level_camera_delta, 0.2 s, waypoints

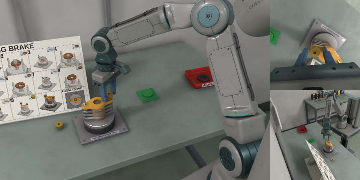R -103 669 838, 0 100 0, -54 0 -84, 44. Camera 1657, -1 61 79, 100 1 0

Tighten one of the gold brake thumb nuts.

R501500500500438500500
